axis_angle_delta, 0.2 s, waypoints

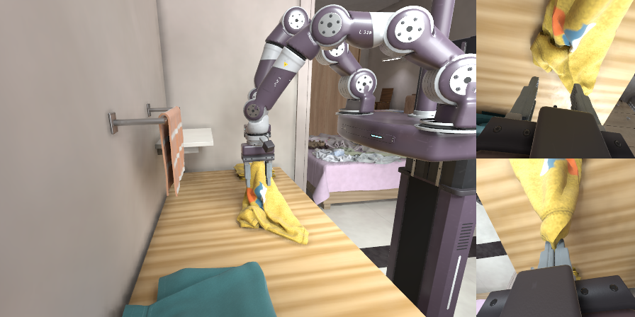R 427 -227 960, -1 0 -100, 100 0 -1, 5. L 471 -24 930, -2 1 -100, -100 4 2, 54. Base. Camera 636 711 1212, -13 -96 -26, -99 15 -3

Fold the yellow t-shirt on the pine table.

right position: 0.0 0.0 0.0; rotation: 0.24 0.77 -0.59 0.1; gripper: 0.0
left position: 2.2 0.3 -2.4; rotation: -0.18 -0.22 -0.96 1.6
base: 0.0 0.0 0.0
